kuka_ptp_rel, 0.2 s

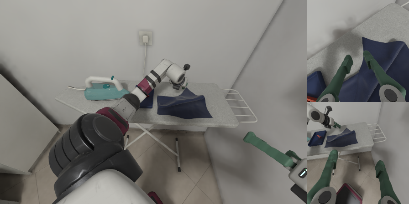R joints 44 17 137 -131 112 -144, 411 -41 1096, 62 57 -55, 48 -82 -31, 100. L joints 37 43 82 -154 82 25, 606 383 959, 61 25 -75, 38 -92 1, 30. Torso joints 734. Camera 104 61 1386, 47 53 -70, 75 -66 0

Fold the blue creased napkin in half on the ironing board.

R: PTP_REL {A1 0.08, A2 -0.14, A3 0.12, A4 -0.09, A5 0.21, A6 0.05}
L: PTP_REL {A1 5.47, A2 -3.84, A3 -12.20, A4 -2.05, A5 -8.21, A6 -6.18}
